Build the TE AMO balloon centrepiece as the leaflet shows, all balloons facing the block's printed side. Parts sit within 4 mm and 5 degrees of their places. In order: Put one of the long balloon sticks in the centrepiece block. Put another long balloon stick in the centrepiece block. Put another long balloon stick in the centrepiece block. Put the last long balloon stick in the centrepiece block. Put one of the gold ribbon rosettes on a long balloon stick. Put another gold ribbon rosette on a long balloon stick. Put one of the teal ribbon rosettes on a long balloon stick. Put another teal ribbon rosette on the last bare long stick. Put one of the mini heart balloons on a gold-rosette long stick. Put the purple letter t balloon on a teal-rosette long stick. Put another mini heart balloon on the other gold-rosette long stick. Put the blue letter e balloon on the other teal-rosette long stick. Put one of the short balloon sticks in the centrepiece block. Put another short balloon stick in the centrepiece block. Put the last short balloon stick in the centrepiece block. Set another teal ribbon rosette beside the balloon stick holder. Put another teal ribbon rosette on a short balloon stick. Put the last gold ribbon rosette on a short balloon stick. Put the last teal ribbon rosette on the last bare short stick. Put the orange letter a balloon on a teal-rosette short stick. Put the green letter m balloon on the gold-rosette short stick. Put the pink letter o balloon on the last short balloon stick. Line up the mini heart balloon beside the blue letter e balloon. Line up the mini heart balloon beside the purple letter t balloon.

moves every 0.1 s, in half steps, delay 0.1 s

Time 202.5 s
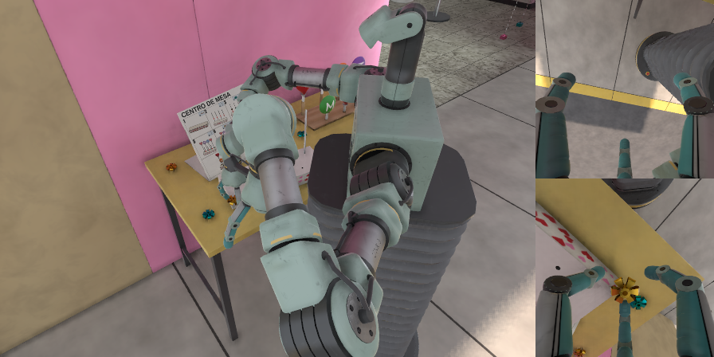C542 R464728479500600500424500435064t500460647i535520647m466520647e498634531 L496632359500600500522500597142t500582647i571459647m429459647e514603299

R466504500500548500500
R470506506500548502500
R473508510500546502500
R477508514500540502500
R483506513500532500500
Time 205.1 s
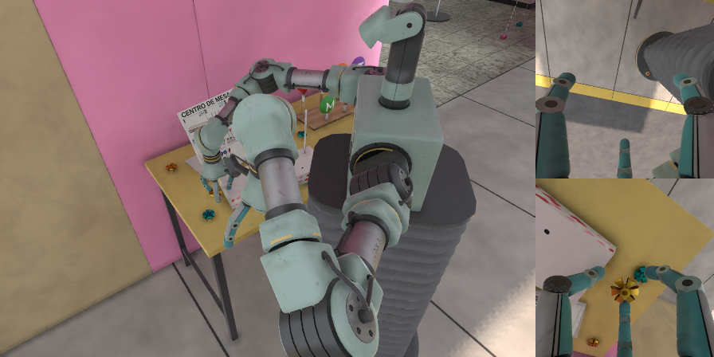C542 R447724487500600500420500440064t500460647i535520647m466520647e497636527 L496632359500600500522500597142t500582647i571459647m429459647e514603299

R480506527500454500500
R480508527500454502500
R482512529500454500500
R482514529500454500500
R484516529500456500500m500501500
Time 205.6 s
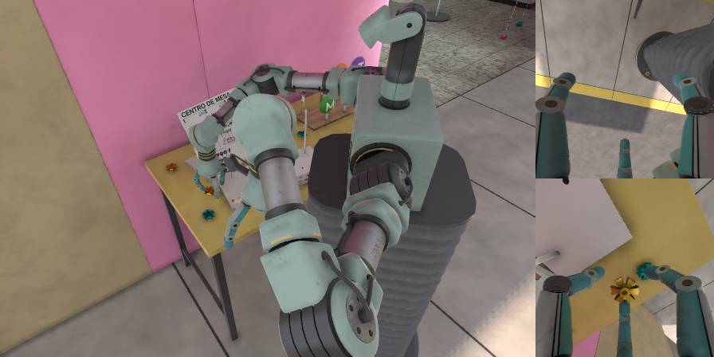C542 R442726492500600500443500418064t500460647i535520647m466520647e497641528 L496632359500600500522500597142t500582647i571459647m429459647e514603299

R484518529500456500500
R488518527500458502500
R491514523498464502500
R497510518500476502500
R499504512500486500500m499500500
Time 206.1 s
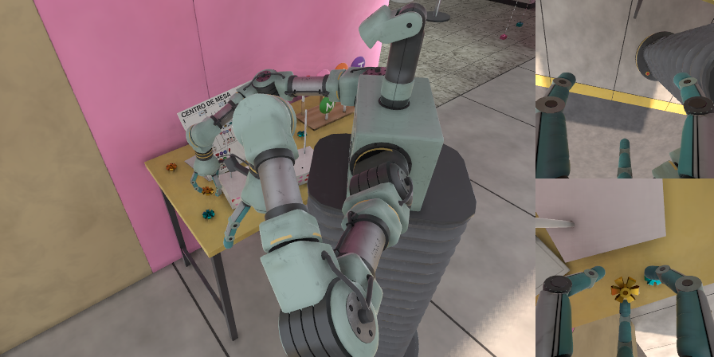C542 R439730497500600500467500405064t500460647i535520647m466520647e498645527 L496632359500600500522500597142t500582647i571459647m429459647e514603299

R500502506500494500500
hold
hold
hold
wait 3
R502480498
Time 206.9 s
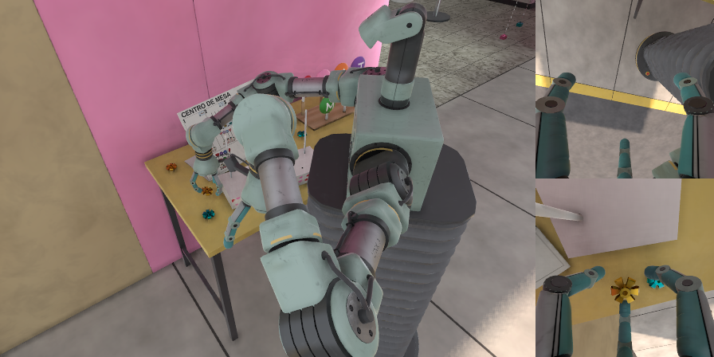C542 R439731498500600500473500404064t500460647i535520647m465520647e498646527 L496632359500600500522500597142t500582647i571459647m429459647e514603299

R502466496m500499499
R502454498e496468504
R502454504
R502466506
hold
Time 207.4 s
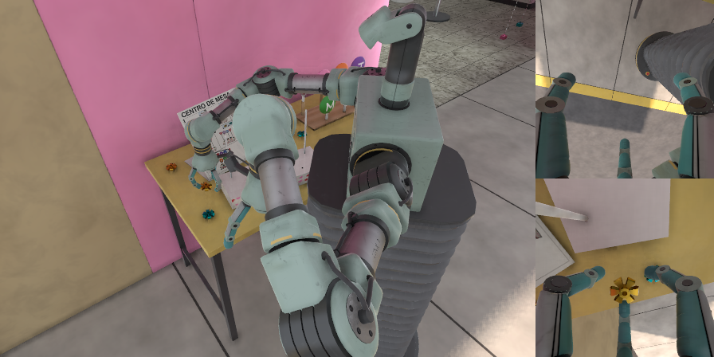C542 R439724498500600500473500404064t500460647i535520647m465519646e498642528 L496632359500600500522500598142t500582647i571459647m429459647e514603299

Rm499501501
hold
hold
hold
Rm501500500
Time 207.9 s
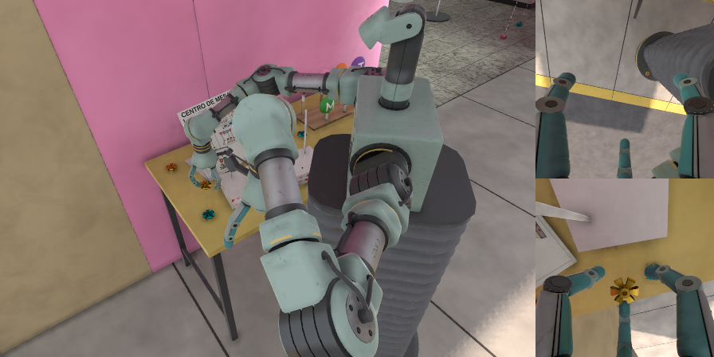C542 R438723498500600500473500404065t500460647i535520647m464520647e498640529 L496632359500600500522500597142t500582647i571459647m429459647e514603299

R504492502 L504494502
R504480502e498486496 L504480502e496484502
R502462502e498468496 L502462502e496464502
R502442502m501499500e498450496 L502442502e496446502
R502430502e498440496 L504430502e496436504
R504434502e498440496 L504434502e496438502
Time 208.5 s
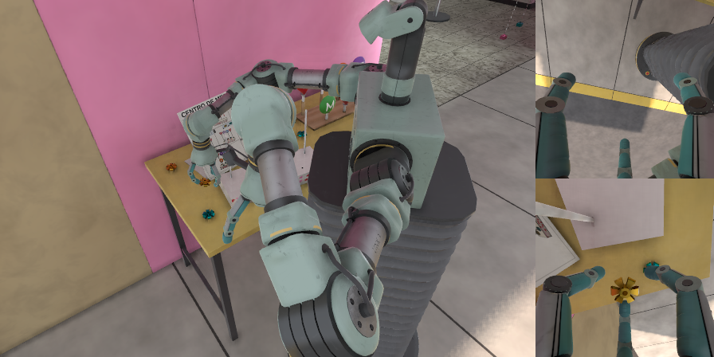C542 R438718498500600500473500404064t500460647i535520647m465520647e498636529 L496627359500600500522500597142t500582647i571459647m429459647e514599299

R504436500e498442494 L504436502e496438502
R504442500e498446494 L502442502e498442500
R502452500e497454492 L502452502e498448500
R502470502e497472492 L504470502e498464500
L504484502
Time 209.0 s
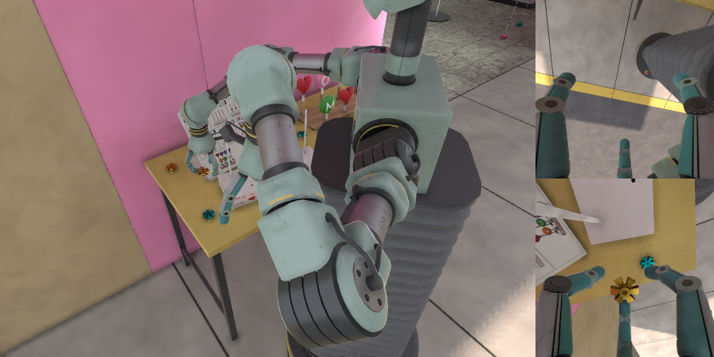C542 R439705498500600500473500404064t500460647i535520647m466520647e498623529 L496614359500600500522500597142t500582647i571459647m429459647e514586299

hold
hold
Rm500501500
hold
hold
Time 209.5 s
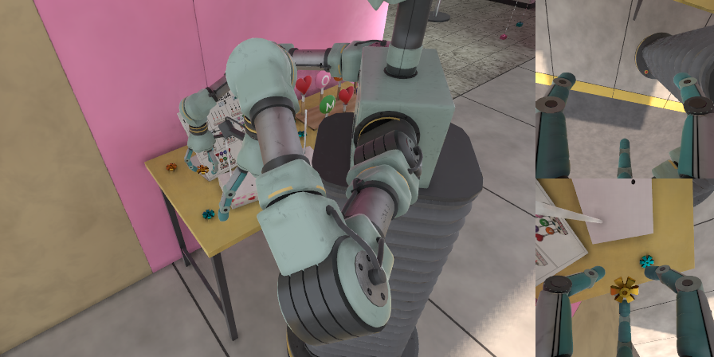C542 R438704498500600500473500404064t500460647i535520647m466520647e498621529 L496613359500600500522500598142t500582647i571459647m429459647e514584299

hold
hold
B501502500
Rm500500499 B502503500
B502503500
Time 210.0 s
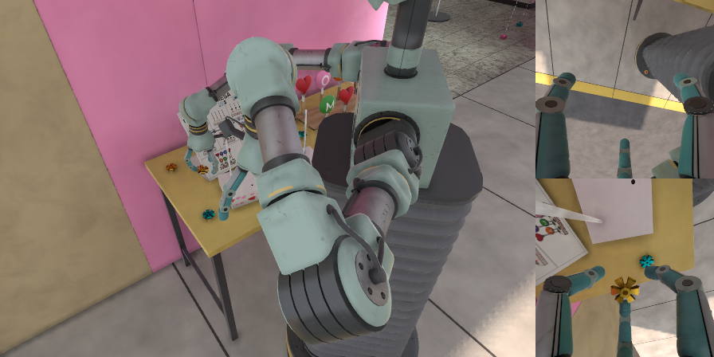C542 R438704498500600500473500404064t500460647i535520647m466520647e498621529 L496613359500600500522500597142t500582647i571459647m429459647e514584299

B502504501
Rm499500500 B503505501
B504506500
B504507500
L502498502 B504507500
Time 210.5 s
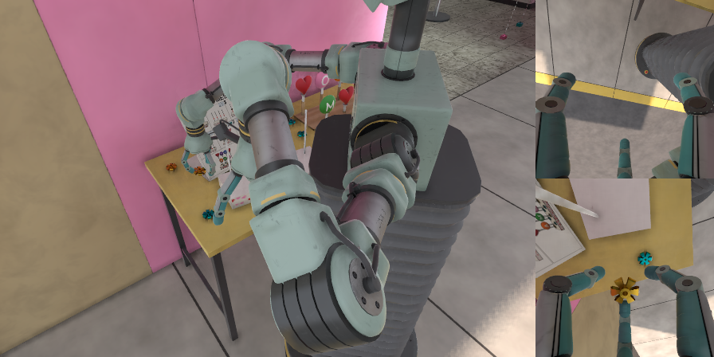C542 R436704495500600500473500404064t500460647i535520647m465520646e495621526 L494613356500600500522500598142t500582647i571459647m429459647e512584296

B504507500
Rm499500501 B505508500
B505509501
Rm500499501 B505509501
B505509500
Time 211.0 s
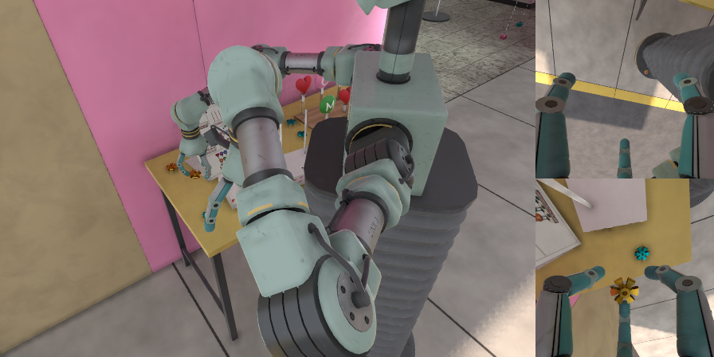C542 R432704492500600500473500404065t500460647i535520647m464520647e492621523 L491613353500600500522500598142t500582647i571459647m429459647e509584293

B506509500
B506509500
B505509501
Rm501500499 B505510501
B505509500
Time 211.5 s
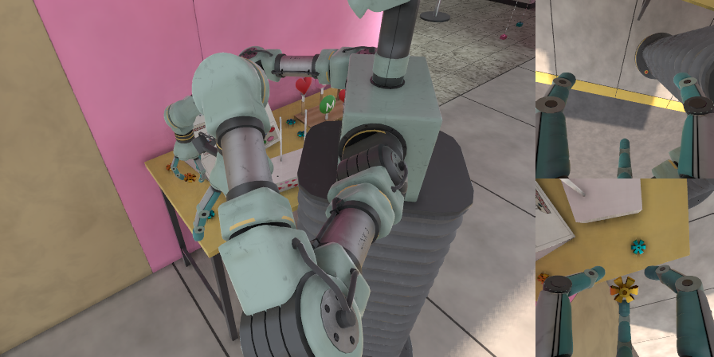C542 R428704487500600500474500404064t500460647i535520647m465519647e488621519 L487613349500600500522500598142t500582647i571459647m429459647e505584289

R504496500 B505509500
Rm500501500 B505508500
B505508500
B504507500
B504507501
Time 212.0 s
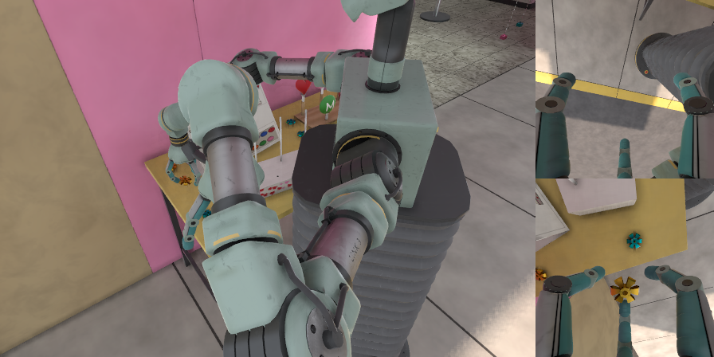C542 R425704483500600500474500404064t500460647i535520647m466520646e484621515 L483613345500600500522500598142t500582647i571459647m429459647e502584285

B503506501
Rm499500500 B503505500
B503504500
B502504500
B501503500
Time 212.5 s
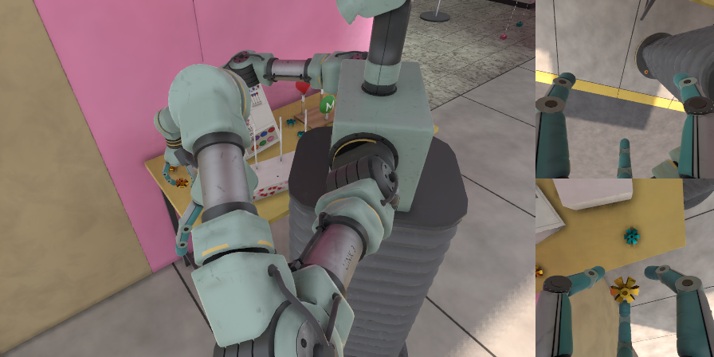C542 R423704481500600500474500403064t500460647i535520647m465520646e482621512 L481613342500600500522500598142t500582647i571459647m429459647e500584282

hold
hold
B501500500
B501501500
B501502500
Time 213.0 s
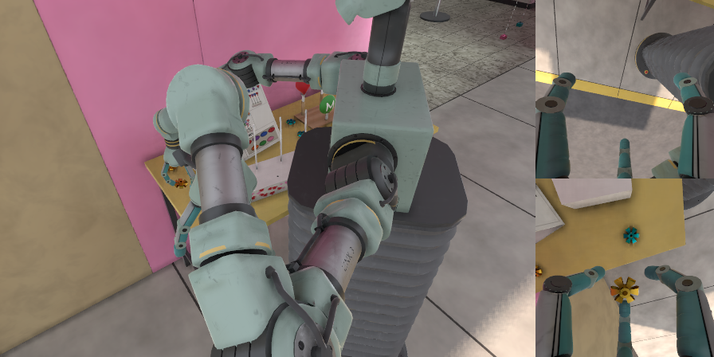C542 R422704480500600500474500404064t500460647i535520647m465520646e481621512 L481613342500600500522500598142t500582647i571459647m429459647e499584281

B502503500
B502504500
B503505500
B503506501
B504506501
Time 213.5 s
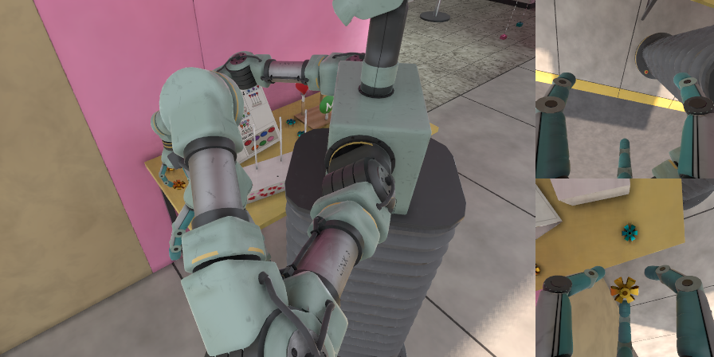C542 R420704478500600500474500404064t500460647i535520647m465520646e480621510 L479613340500600500522500598142t500582647i571459647m429459647e498584280

B504507500
B504508500
B505508500
B505508500
B505509501
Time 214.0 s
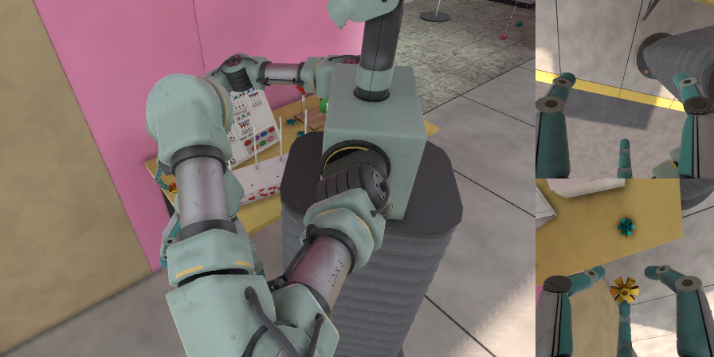C542 R417704475500600500474500403064t500460647i535520647m465520646e477621506 L476613336500600500522500598142t500582647i571459647m429459647e495584276

B505509501
B506509500
B506509500
Rm500500501 B505509501
B505509501
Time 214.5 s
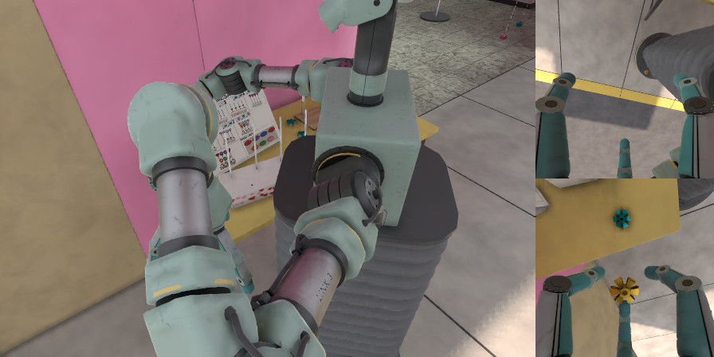C542 R413704470500600500474500403064t500460647i535520647m465520647e472621501 L472613332500600500521500598142t500582647i571459647m429459647e490584271

B505509500
B505509500
B505508500
Rm501500499 B505508500
B504507500
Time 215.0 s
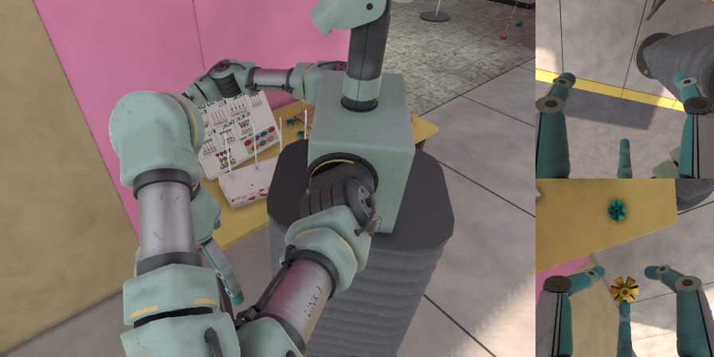C542 R409704466500600500474500403064t500460647i535520647m465520647e469621498 L469613328500600500521500598142t500582647i571459647m429459647e488584268

B503506501
B503506501
B503505500
Rm499500500 B503504500
B502503500
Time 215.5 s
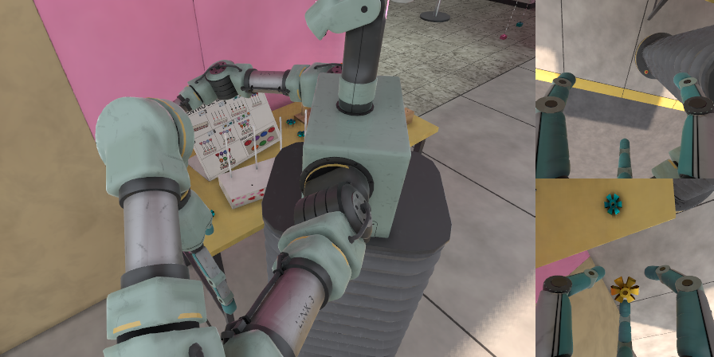C542 R407704463500600500474500403064t500460647i535520647m466520646e466621495 L466613325500600500521500598142t500582647i571459647m429459647e485584265

hold
B501501500
hold
hold
hold
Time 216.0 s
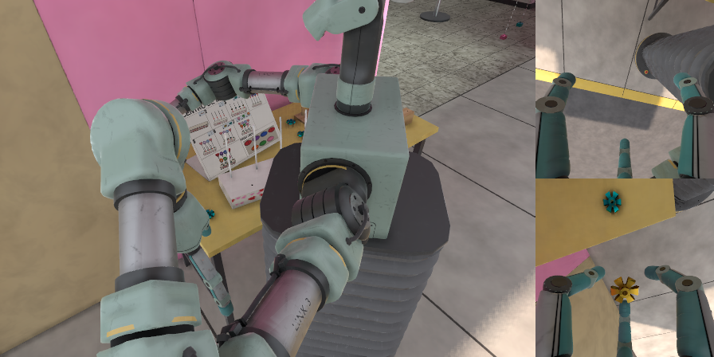C542 R406704463500600500474500403064t500460647i535520647m465520646e465621494 L466613325500600500521500598142t500582647i571459647m429459647e484584264

R511510519500496500500
R521526541500490500500
R531548568500484500500
R538564586500478500500
R544576597500474502500
R549580603500474502500
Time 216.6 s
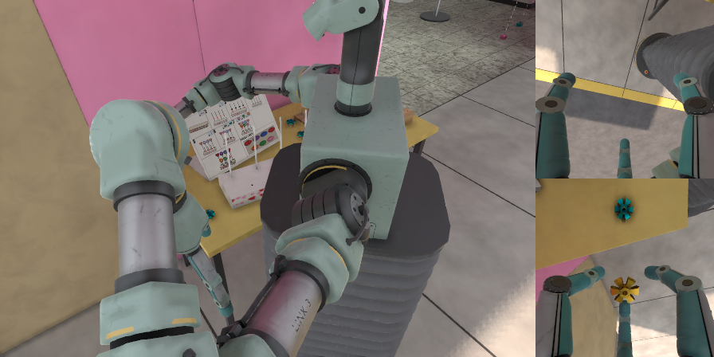C542 R411712473501600500483500401064t500460647i535520647m465520646e471628502 L466613325500600500521500598142t500582647i571459647m429459647e484584264

R553580603500474502500
R551574601500474500500
R544562587500478500500
R535548572500482500500
R521530545
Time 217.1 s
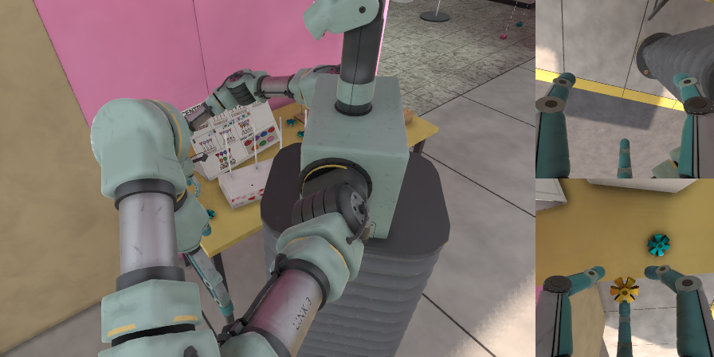C542 R419727491500600499500499400064t500460647i535520647m465520646e480636509 L466613325500600500521500598142t500582647i571459647m429459647e484584264

R512514523
hold
hold
hold
hold
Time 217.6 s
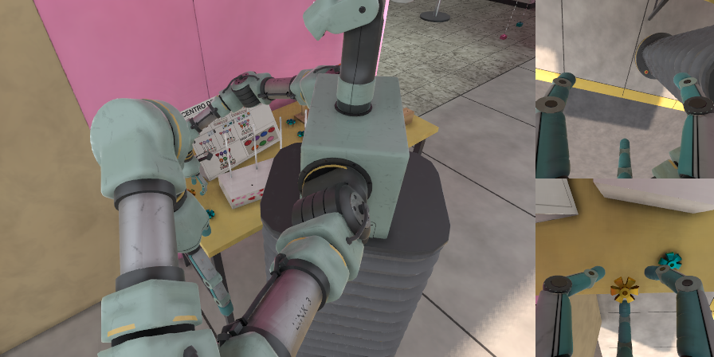C542 R422731497500600500504500400064t500460647i535520647m465520646e483638511 L466613325500600500521500598142t500582647i571459647m429459647e484584264

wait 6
R500496498
Re491496493
Rm500501501
hold
hold
